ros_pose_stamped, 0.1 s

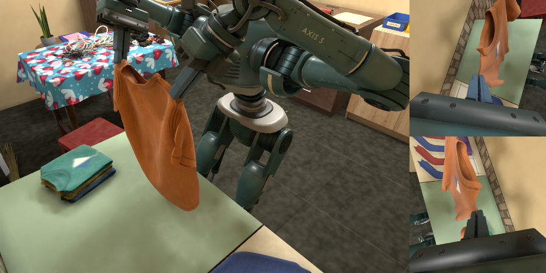R 456 16 461, 46 40 -79, 88 -10 46, 3. L 455 234 462, 45 -40 -80, -89 -10 -45, 3. Base. Camera 747 640 738, -53 -59 -61, -75 67 -1
right_pose: {position: {x: 0.4558, y: 0.0163, z: 0.4607}, orientation: {x: 0.670, y: 0.670, z: 0.320, w: 0.021}}
right_gripper: {position: 0.0026}
left_pose: {position: {x: 0.4548, y: 0.2338, z: 0.4623}, orientation: {x: -0.672, y: 0.669, z: -0.316, w: 0.020}}
left_gripper: {position: 0.0027}
base: {forward: 0.0000, left: 0.0000, turn_left: 0.000}

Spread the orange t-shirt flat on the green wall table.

right_pose: {position: {x: 0.4512, y: 0.0157, z: 0.4827}, orientation: {x: 0.669, y: 0.670, z: 0.320, w: 0.022}}
right_gripper: {position: 0.0055}
left_pose: {position: {x: 0.4498, y: 0.2342, z: 0.4839}, orientation: {x: -0.672, y: 0.669, z: -0.317, w: 0.020}}
left_gripper: {position: 0.0052}
base: {forward: -0.0001, left: -0.0001, turn_left: 0.000}
